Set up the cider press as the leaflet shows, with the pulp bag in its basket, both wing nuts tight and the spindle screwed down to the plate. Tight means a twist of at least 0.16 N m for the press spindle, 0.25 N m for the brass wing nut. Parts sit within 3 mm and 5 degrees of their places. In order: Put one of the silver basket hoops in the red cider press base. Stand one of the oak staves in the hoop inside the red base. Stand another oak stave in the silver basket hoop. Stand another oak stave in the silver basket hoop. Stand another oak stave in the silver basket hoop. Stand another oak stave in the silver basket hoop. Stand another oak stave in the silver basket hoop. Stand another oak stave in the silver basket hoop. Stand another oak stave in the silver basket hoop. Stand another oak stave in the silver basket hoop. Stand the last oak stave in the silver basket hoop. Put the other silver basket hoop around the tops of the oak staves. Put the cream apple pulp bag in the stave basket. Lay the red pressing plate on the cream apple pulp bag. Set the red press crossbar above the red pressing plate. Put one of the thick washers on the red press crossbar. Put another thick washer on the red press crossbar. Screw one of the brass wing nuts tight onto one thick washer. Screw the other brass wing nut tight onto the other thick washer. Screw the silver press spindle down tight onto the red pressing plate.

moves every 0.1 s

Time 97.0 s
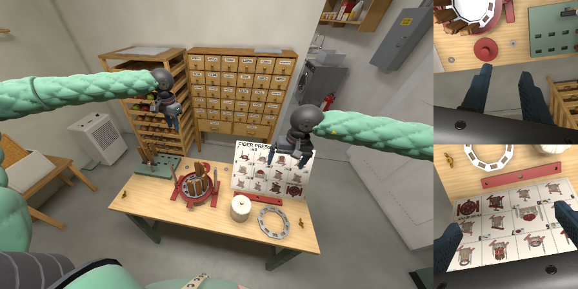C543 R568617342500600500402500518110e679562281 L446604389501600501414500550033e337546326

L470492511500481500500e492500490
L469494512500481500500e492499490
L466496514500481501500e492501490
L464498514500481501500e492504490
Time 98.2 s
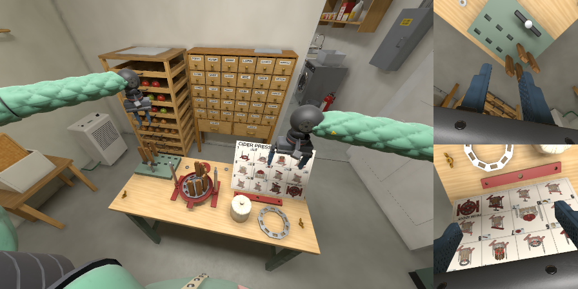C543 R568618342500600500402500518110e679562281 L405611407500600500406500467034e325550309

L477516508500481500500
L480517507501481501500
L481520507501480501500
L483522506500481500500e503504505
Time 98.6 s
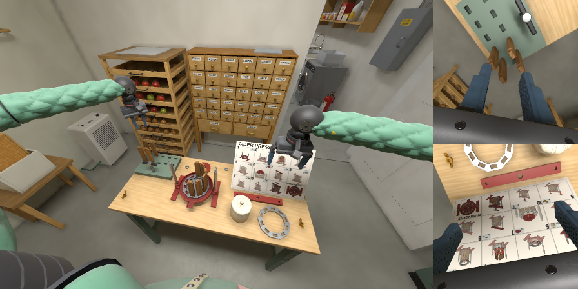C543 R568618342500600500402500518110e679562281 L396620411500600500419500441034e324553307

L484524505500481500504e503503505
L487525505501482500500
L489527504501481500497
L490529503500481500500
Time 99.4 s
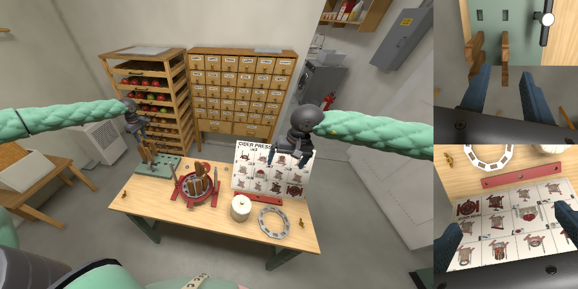C543 R568617342500600500402500518110e679562281 L387646415500600500463500407035e324558308

L499534499501482501500e509506514
L500528499501485500500
L500519499500490500500
hold
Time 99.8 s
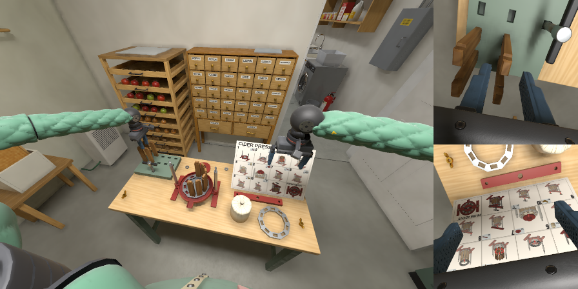C543 R568618342500600500402500518110e679562281 L387658415500600500481500402035e326561310

L501499499
hold
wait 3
L501497498
hold
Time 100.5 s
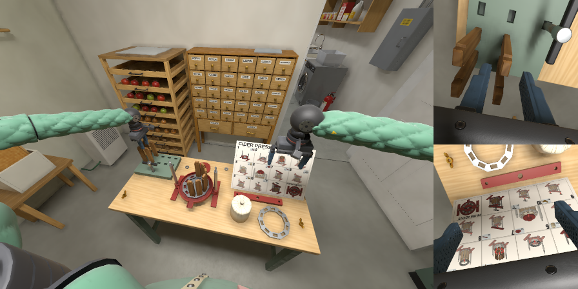C543 R568618342500600500402500518110e679562281 L387658415500600500481500402035e326561311

hold
L501498499
hold
L501499499
L501505499
L501512499500501500500
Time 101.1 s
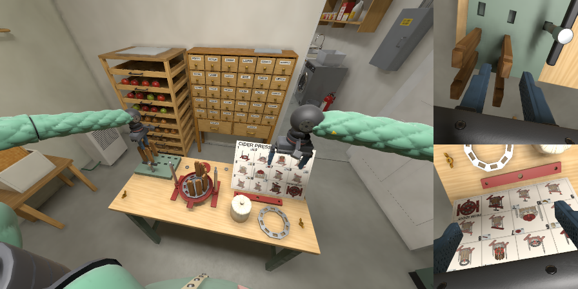C543 R568618342500600500402500518110e679562281 L387659415500600500481500402035e326561311

L501514499
L501512499
L500510499
L500509498
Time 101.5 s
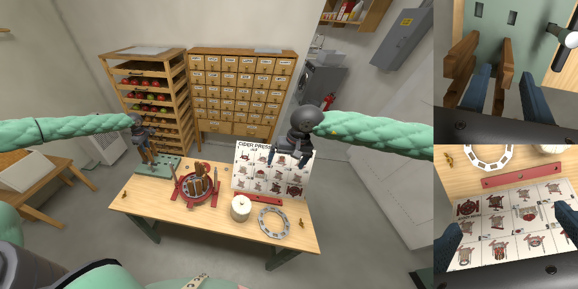C543 R568618342500600500402500518110e679562281 L387666415500600500480500402035e327563312

L501505498
hold
hold
L501498499501500500465
hold
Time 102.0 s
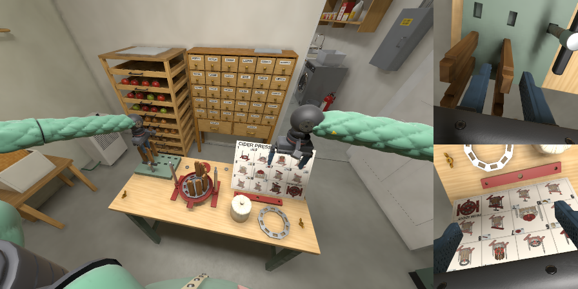C543 R568618342500600500402500518110e679562281 L387667415500600500480500402035e327564312

L500498499500500500500
hold
hold
hold
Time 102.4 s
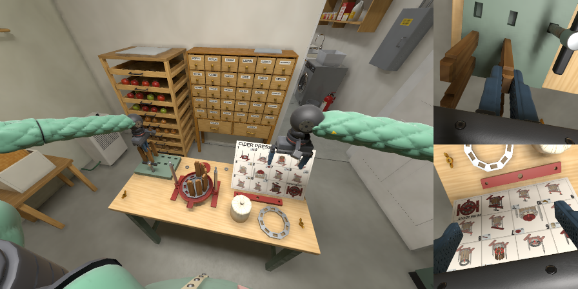C543 R568618342500600500402500518110e679562281 L387667415500600500480500402011e327564312

L501492498
L501483498
L501478499
L501479499
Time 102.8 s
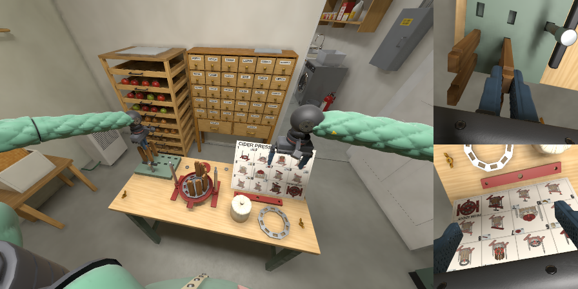C543 R568618342500600500402500518110e679562281 L387662415500600500480500402011e327563311

L501484499e503496505
L501491499e505497508
hold
hold
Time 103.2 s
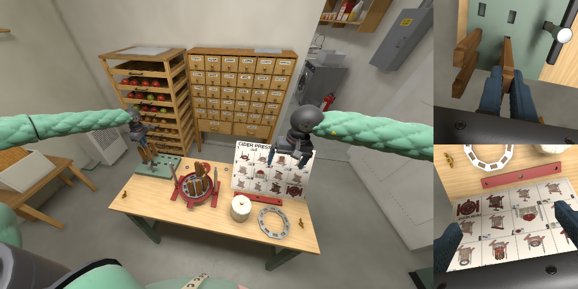C543 R568618342500600500402500518110e679562281 L387658415500600500480500402011e326561311

hold
hold
L501480498500507500500
L501463498500514500500
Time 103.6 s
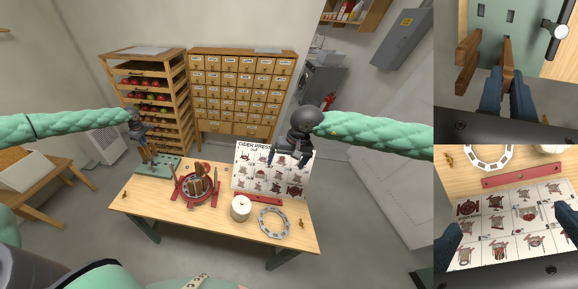C543 R568618342500600500402500518110e679562280 L387654415500600500473500404011e326561310

L503453497500517500500
L506453496500518500500
Re497502505 L508453496500519500500e502489503
L509455495500519500500e502488503
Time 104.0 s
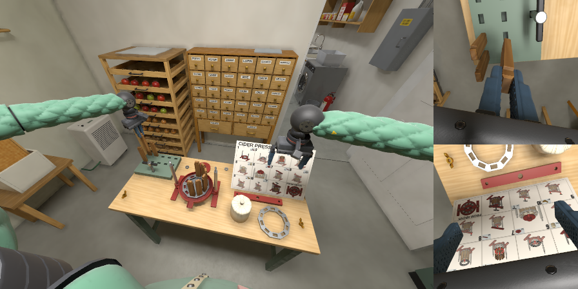C543 R569617342500600500402500518110e679562281 L389634414500600501448501414011e324556307

L512459493500519500500
L515461492500519501500
L518463490500520501500
L520467489499519500500
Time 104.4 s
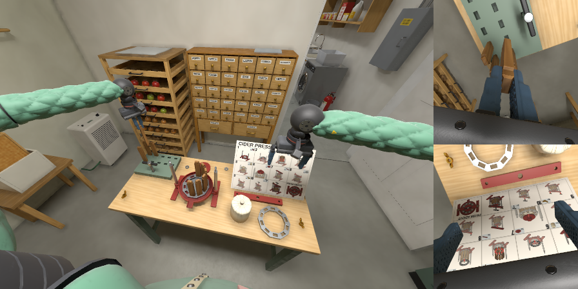C543 R568617342500600500402500518110e679562281 L394620411500600501428500430011e323552306

L523469488499519500500
L526471486500520500500e507491511
L529475485500519500500
L532477483500519500500
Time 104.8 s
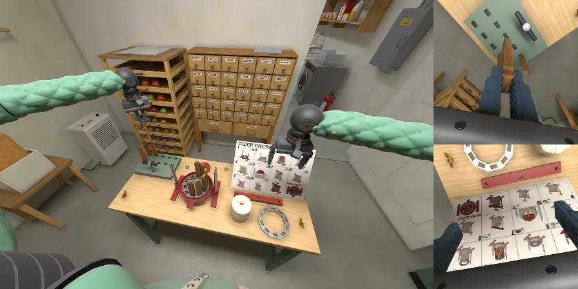C543 R568617342500600500402500518110e679562281 L406607405500600501410500457011e324549307

L535481481500519500500
L538484480500520500500
L542488478499520500500e513494520
L544491477499519500500e515492522
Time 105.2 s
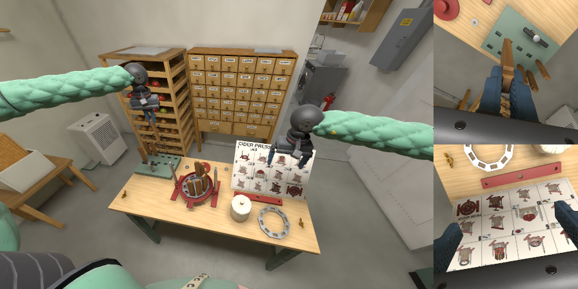C543 R568617342500600500402500518110e679562281 L423602397500600500401500485011e327547312

L544494477500519500500e515495522
L542499478500519499500e516497522
L539504480500519499500
L534507482500519500500
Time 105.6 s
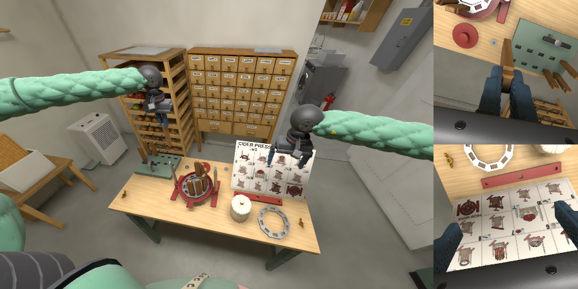C543 R568617342500600500402500518110e679562281 L440602388500600501401500513011e332545319

L532511483500520500500
L529515484500519500500
L526518486500519500500
L523521487500519500500e516506519
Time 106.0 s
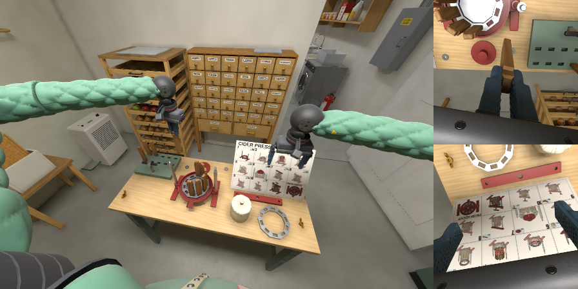C543 R568617342500600500402500518110e679562281 L451610382500600500409500541011e337547326

L520526488500520500500e516506518
L518528490500519500500
L515532491500519500500
L512534493500519500500
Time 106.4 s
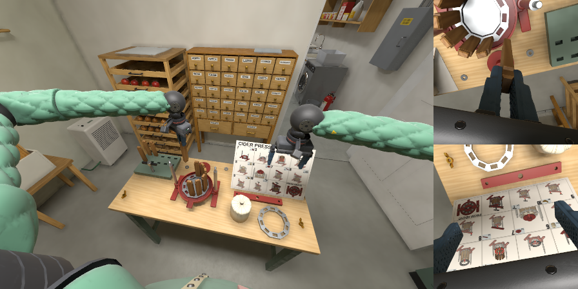C543 R568617342500600500402500518110e678562281 L459624378500600500425500566011e342550331

L509539494500520500500e512515513
L507540496500519499500e511515512
L505543496500518499500e512517511
L503542497500517500500
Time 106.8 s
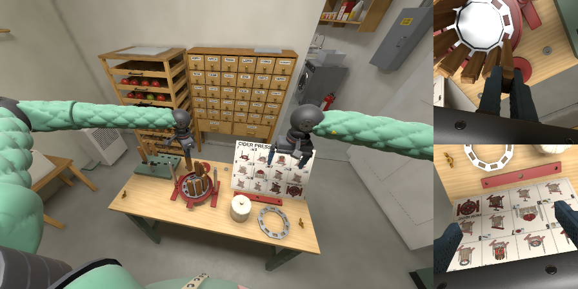C543 R568617342500600500402500518110e678562281 L461642377500600500446500584011e345557335

L501536498501513500500
L500526499501508500500
L500513499
L500504498
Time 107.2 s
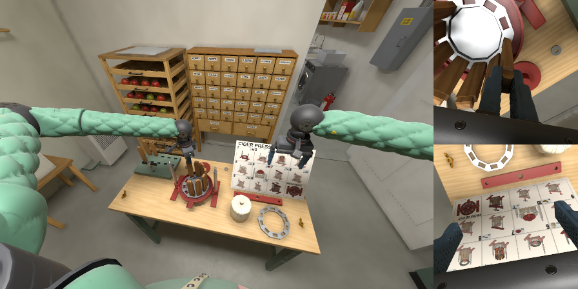C543 R568617342500600500402500518110e679562281 L462652377500600500455500589011e347562336

hold
hold
hold
hold
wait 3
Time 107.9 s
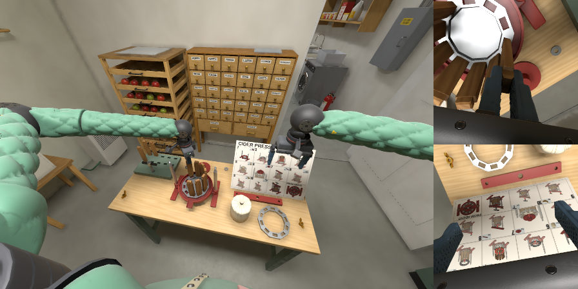C543 R568617342500600500402500518110e678562281 L461652377500600500455500589011e347562336

L500502499
L501506500500501500500
L501508500
L501508499
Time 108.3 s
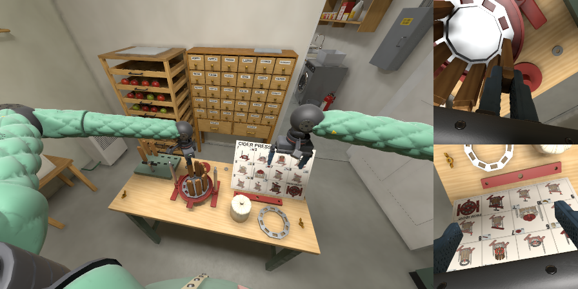C543 R568617342500600500402500518110e679562281 L462655377500600500455500590011e347563337

L500509498
L500508498
L500504499
hold
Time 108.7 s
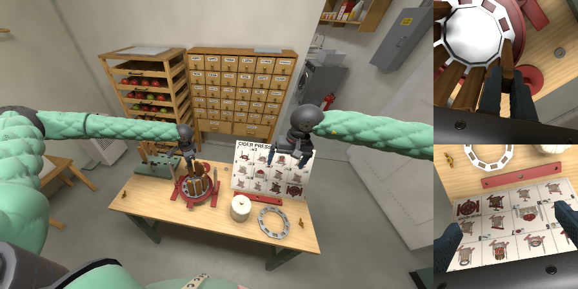C543 R568617342500600500402500518110e678562281 L462658377500600500455500590011e348565337

L500499499
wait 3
L500499499500500500521
hold
hold
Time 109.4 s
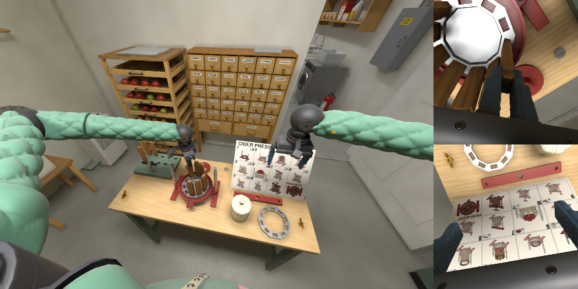C543 R568617342500600500402500518110e678562281 L462658377500600500455500590022e348565337

hold
L500499499
hold
L500490499500499500500e504495504
L500475499e501489502
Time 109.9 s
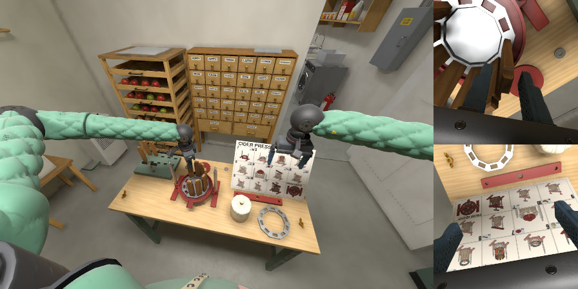C543 R568617342500600500402500518110e679562281 L462657377500600500455500589032e348564337

L500460499500495500500e499485500
L499454499500487500500e497485498
L498452500500482500500e497484498
L496452502500481500500e499485498
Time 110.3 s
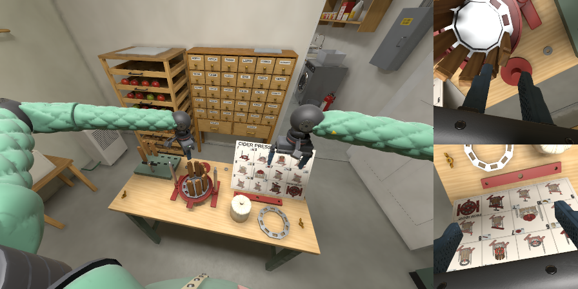C543 R568617342500600500402500518110e678562281 L461639378500600500441500581032e345557335

L494456503500481500500e497486497
L491458505500481500500e497488496
L489463507500482500500e497487496
L487465509499481500500
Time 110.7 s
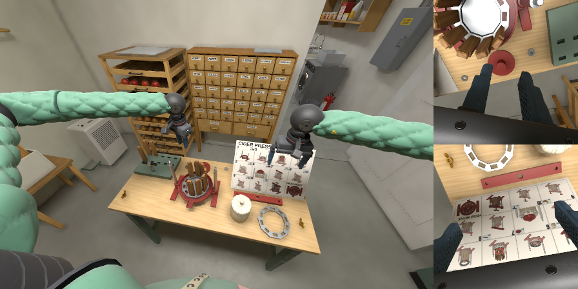C543 R568617342500600500402500518110e679561281 L458621380500600501421500561032e342550331

L485467510500481500500
L482472511500482500500
L480475513500482500504
L477477516500481500500
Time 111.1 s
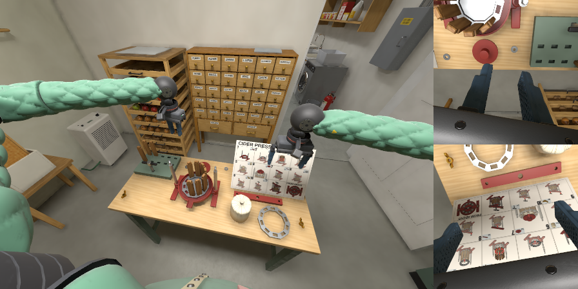C543 R568617342500600500402500518110e679561281 L450609386501600500407500537032e338547326

L475482517500481500500
L472484519500481501500e496496495
L470488520500482501500e496496495
L468491522500481500500e496499495
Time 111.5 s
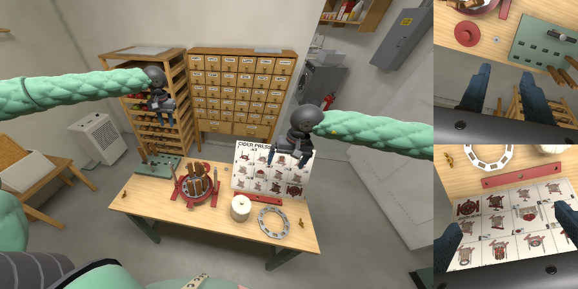C543 R568617342500600500402500518110e679562281 L438603394500600500400500509036e334545322

L465495524500481500500e496501495
L462498526500481500503
L461502527501481500500
L463505526501481501500
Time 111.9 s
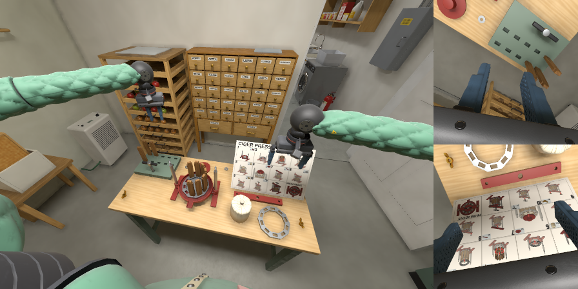C543 R568617342500600500402500518110e679562281 L422603406501600500402501481039e331546317

L465508525500481501495
L468510523500482500500
L470514521501482500496e504503506
L472517519501481501500e504503506
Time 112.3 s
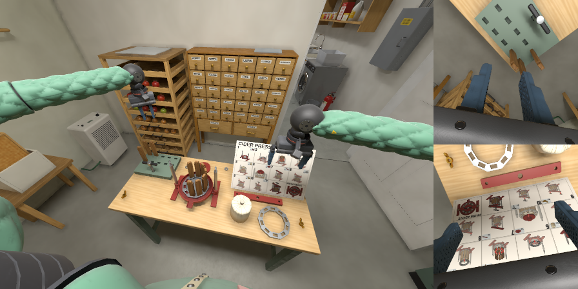C543 R568617342500600500402500518110e679562281 L407608417501600500411500454035e330549316

L476519516501481501500e506505509
L478523515500481500500e506508509
L481525514501482500500e506509509
L482530512501481500500e506509509
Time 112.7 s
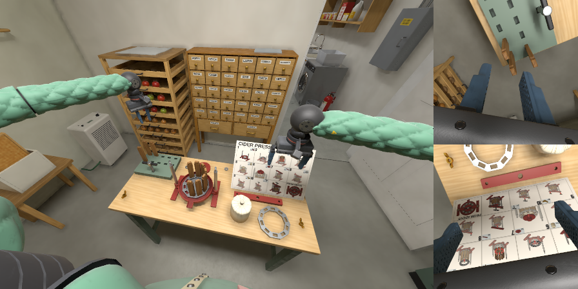C543 R568617342500600500402500518110e679562281 L397619424500600500428500431035e330551316

L486531509500481500500
L487534508500481500500
L490537507501482501500
L492539505501481501500
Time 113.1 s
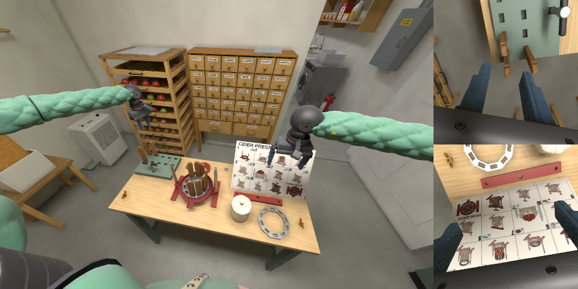C543 R568618342500600500402500518110e679562281 L392635428500600500449500414035e331556318

L494541503500481500500e510513513
L496543502500482500500e511513514
L498538501501484500504e511513514
L500530499501487500500
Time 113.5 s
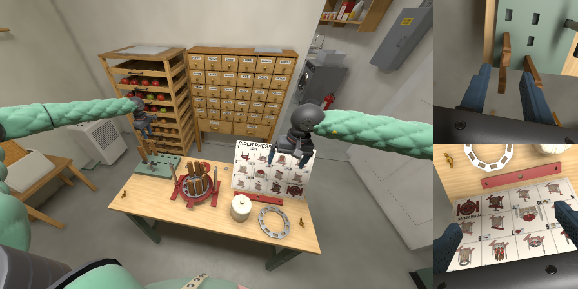C543 R568616342500600500402500518110e679561281 L389652430500600500474500403039e333560321

L500517499501492500497
L501508498
hold
hold
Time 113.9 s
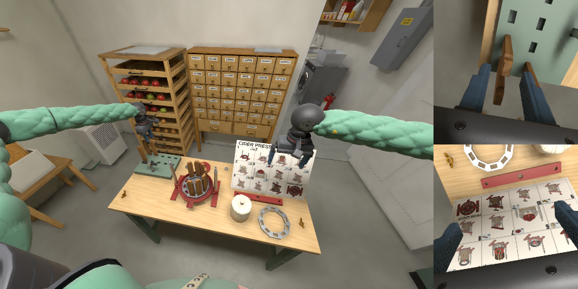C543 R568617341500600500402500518110e679561281 L389657430500600500481500402036e334562321

hold
hold
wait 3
L501497498
hold
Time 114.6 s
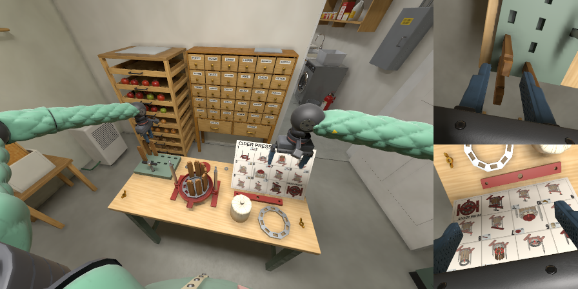C543 R568617342500600500402500518110e679561281 L389657430500600500481500402036e334561321

hold
hold
L501505499
L501512498
L501514498
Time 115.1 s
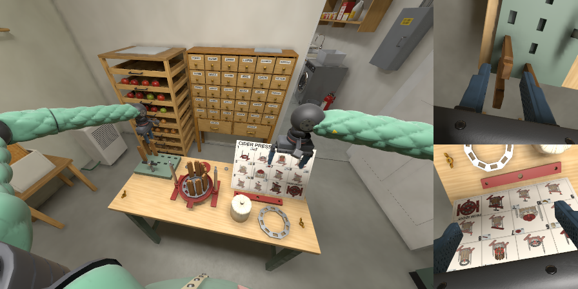C543 R568617342500600500402500518110e679561281 L389659430500600500481500402036e334563322

L501512499
L501510499500501500500
L501509498
L501505498
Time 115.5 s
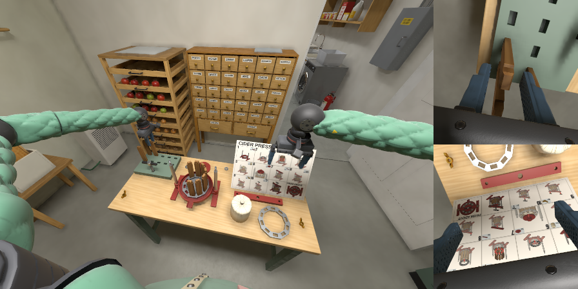C543 R568617342500600500402500518110e679561281 L389665429500600500480500402036e335565323

hold
hold
L501498499500500500464
hold
hold
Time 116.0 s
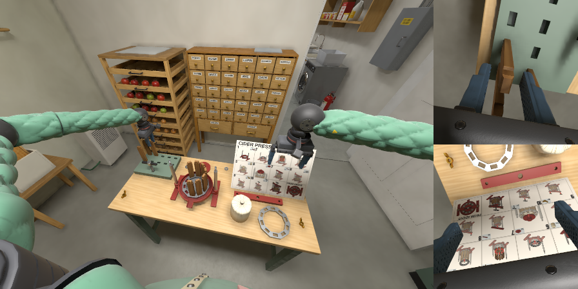C543 R568617342500600500402500518110e679561281 L390666430500600500480500402027e335565323

hold
hold
hold
L501492498
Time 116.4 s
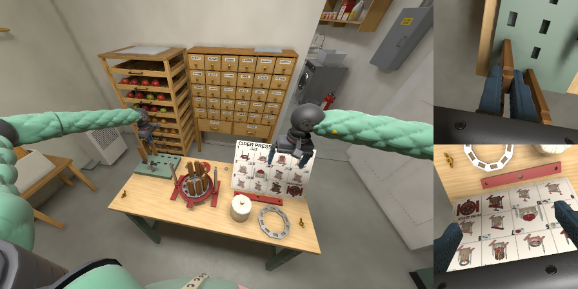C543 R568617342500600500402500518110e679561281 L390666429500600500480500402011e335565323

L501483498e504495505
L501477499e503493504
L501478499e504496505
L501484499e504498505
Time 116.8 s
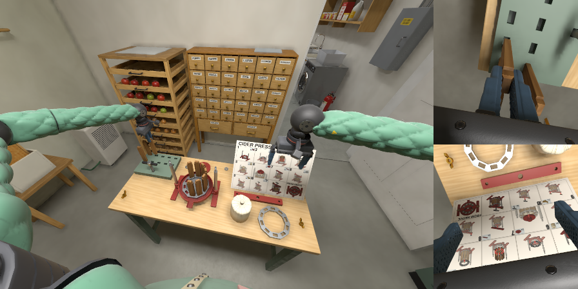C543 R568617342500600500402500518110e679562281 L390659430500600500480500402011e334563322

hold
hold
hold
hold
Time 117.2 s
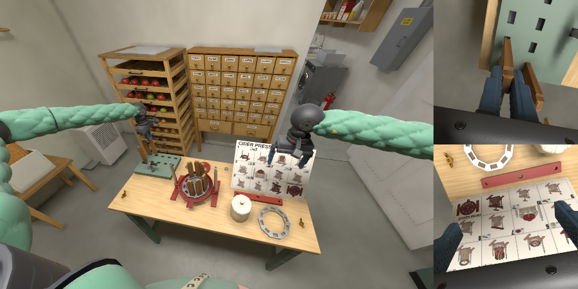C543 R568617342500600500402500518110e679561281 L390658430500600500480500402011e334561322

L501481497500506500500
L502463496500512500500
L506454494500516500500
L510455491500518501500e501488502
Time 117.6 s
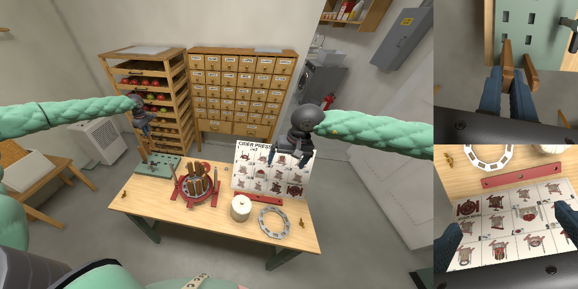C543 R568617341500600500402500518110e679561281 L391643428500600500462500407011e332558319

L513458488500519501500e501489501
L516463485500519500500e501491501
L519470482499519500500e501493501
L523470479500520500500e501492501
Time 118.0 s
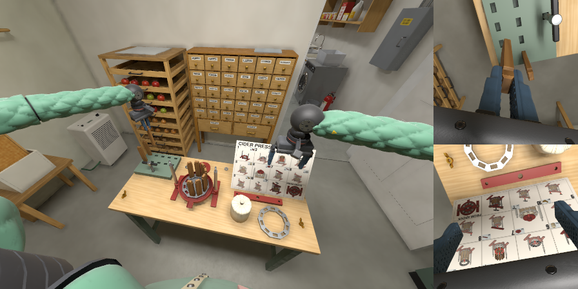C543 R568617342500600500402500518110e679562281 L398629422500600500438500422011e330554316

L526476476500519500500
L529479473500519500500
L532484470499519500500
L535487468499519500500
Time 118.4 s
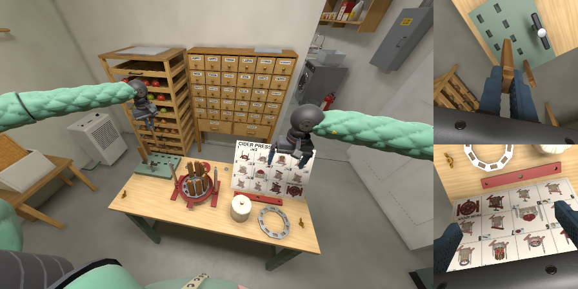C543 R568617342500600500402500518110e679562281 L410622411500600501418500443011e328552314

L538490466499519500500
L540493464500520500500e506498509
L540497463500519499500e506497509
L540500463500519499500e510498513
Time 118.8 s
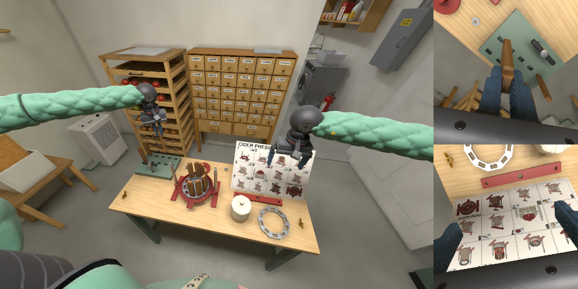C543 R568618342500600500402500518110e679562281 L427621396500600501405500468011e329552315

L539504464499519500500e510502515
L537505466499520500500e511502516
L534508469500519500500e514501518
L531514471500519500500
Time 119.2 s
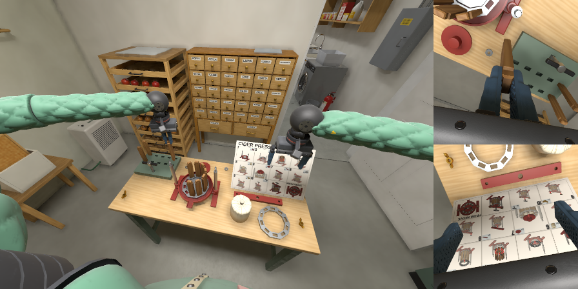C543 R568618342500600500402500518110e679562281 L440623384500600501400500493011e332551319

L529516473500519500500
L526520476499519500500
L522526479499519500500
L518530483500519499500e513511516
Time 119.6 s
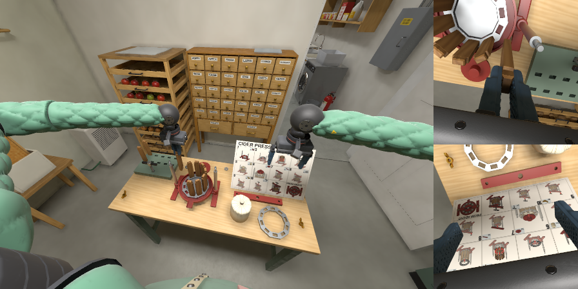C543 R568617342500600500402500518110e679562281 L451632374500600500402500522011e336555325

L512535488500518499500e511512513
L508538491500517500500e513514514
L504533495501512500500e511514511
L501527497501507500500e508512508
